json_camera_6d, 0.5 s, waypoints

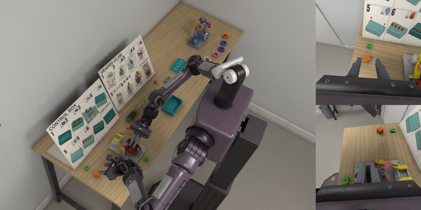R -138 218 1809, -47 87 16, -83 -50 23, 11. L -273 323 1676, -69 16 71, 44 -68 58, 37. Base. Camera 1674, 13 -60 -79
{"right": {"position": [-0.138, 0.218, 1.809], "rotation": [-0.280, 0.024, -0.960, -0.834, -0.500, 0.231], "gripper": 0.011}, "left": {"position": [-0.273, 0.323, 1.676], "rotation": [-0.574, -0.714, -0.401, 0.440, -0.682, 0.584], "gripper": 0.037}, "base": [0.000, 0.000, 0.000]}

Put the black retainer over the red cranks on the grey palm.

{"right": {"position": [-0.139, 0.222, 1.815], "rotation": [-0.280, 0.024, -0.960, -0.834, -0.501, 0.231], "gripper": 0.000}, "left": {"position": [-0.273, 0.323, 1.676], "rotation": [-0.574, -0.715, -0.400, 0.440, -0.681, 0.585], "gripper": 0.037}, "base": [0.000, -0.001, 0.000]}
